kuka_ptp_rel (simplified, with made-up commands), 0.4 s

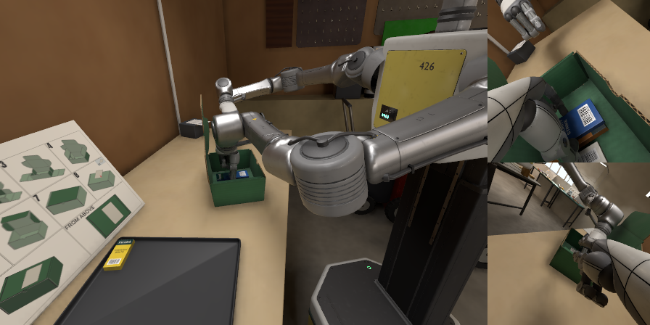R joints 30 77 -37 78 -45 81 84, 525 -416 942, -1 24 -97, 0 97 24, 0, tips 30 105 101, 29 155 105, 5 37 83, -10 34 77. L joints 72 17 -72 91 76 -54 -6, 568 -190 871, 0 2 -100, 0 100 2, 26, tips 15 -21 122, 17 -78 123, 7 -48 70, -11 -45 62. Torso joints 702. Camera 636 527 1263, -14 -89 -43, -98 17 -4

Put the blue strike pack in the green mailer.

R: GRIP(0.2)
L: PTP_REL {A1 -0.10, A2 -0.06, A3 -0.07, A4 -0.12, A5 -0.06, A6 0.09, A7 -0.09}
L: GRIP(24.0)
L: SET_thumb({thumb_x 0.0, thumb_y 3.9, thumb_z 0.8})
L: SET_index({index_x 0.0, index_y -4.1, index_z 0.6})
L: SET_ring({ring_x 0.0, ring_y -1.3, ring_z -0.8})
